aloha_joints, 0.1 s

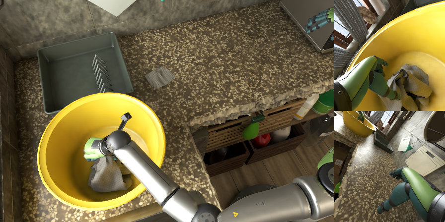R joints 74 92 -65 116 115 -49 -27, 461 -340 232, 19 17 -97, 68 68 26, 96, tips 15 -12 123, 21 106 124, 4 106 125, -13 107 122, -28 104 102. L joints 74 68 -70 63 62 -59 35, 617 647 114, 1 0 -100, -81 -58 -1, 65, tips 15 7 124, 15 -102 125, 6 -44 75, -10 -40 67, -22 -39 60. Camera 148 696 1073, 42 -31 -86, -61 -79 -1
[1.284, 1.183, -1.229, 1.095, 1.086, -1.025, 0.613, 0.68, 0.015, 0.007, 0.124, 0.015, -0.102, 0.125, 0.006, -0.044, 0.075, -0.010, -0.040, 0.067, -0.022, -0.039, 0.060, 1.299, 1.607, -1.141, 2.033, 2.006, -0.859, -0.469, 1.00, 0.015, -0.012, 0.123, 0.021, 0.106, 0.124, 0.004, 0.106, 0.125, -0.013, 0.107, 0.122, -0.028, 0.104, 0.102]

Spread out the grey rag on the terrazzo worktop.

[1.335, 1.180, -1.204, 1.106, 1.087, -1.092, 0.578, 0.49, 0.015, -0.006, 0.124, 0.015, -0.090, 0.125, 0.006, -0.043, 0.075, -0.010, -0.040, 0.066, -0.022, -0.039, 0.060, 1.299, 1.607, -1.141, 2.033, 2.006, -0.859, -0.470, 1.00, 0.015, -0.012, 0.123, 0.021, 0.106, 0.124, 0.004, 0.106, 0.125, -0.013, 0.107, 0.122, -0.028, 0.104, 0.102]
